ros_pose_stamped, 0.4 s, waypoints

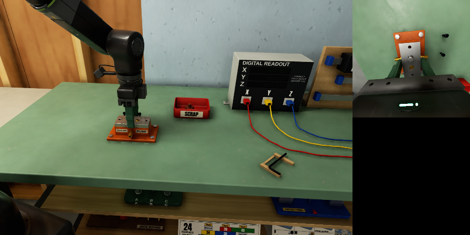R 469 -115 56, 0 0 -100, 95 30 0, 50. Camera -69 -455 415, 82 30 -49, 35 -94 2
pose: {position: {x: 0.4685, y: -0.1152, z: 0.0557}, orientation: {x: 0.592, y: 0.806, z: 0.002, w: 0.001}}
gripper: {position: 0.0498}

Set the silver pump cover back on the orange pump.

pose: {position: {x: 0.4685, y: -0.1151, z: 0.0549}, orientation: {x: 0.591, y: 0.806, z: -0.003, w: 0.000}}
gripper: {position: 0.0598}
